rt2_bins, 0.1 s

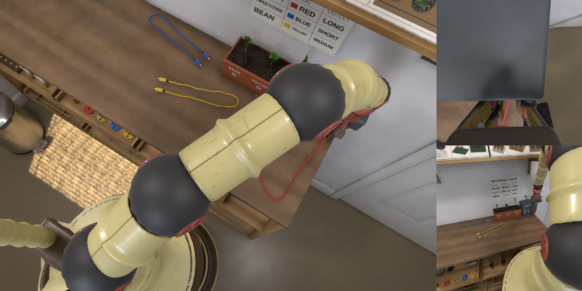R 681 -296 60, 3 1 -100, 1 -100 -1, 13. Base. Camera 140 -157 986, 31 15 -94, 53 -85 4

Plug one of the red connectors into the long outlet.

0 127 128 128 128 128 128 255 128 128 128
